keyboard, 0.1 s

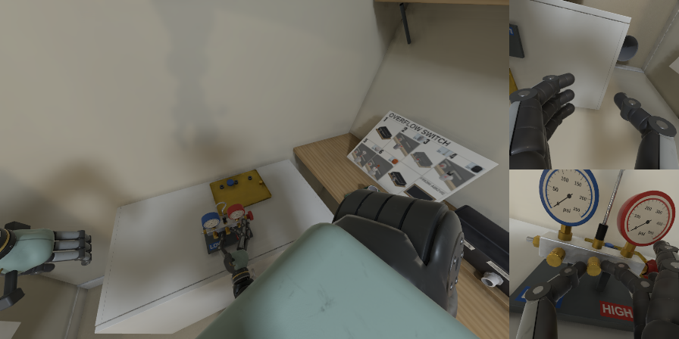R -105 672 294, -37 0 93, 87 -35 34, 17, tips 0 -19 144, 23 81 144, 0 16 146, -23 82 143. L -449 440 128, -9 98 17, -88 0 -48, 52, tips 0 36 145, 23 -34 147, 0 -34 147, -23 -34 147. Base. Head -40 46. Camera 758, 0 72 70, 100 0 0

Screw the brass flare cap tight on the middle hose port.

R> i5 l12 z5
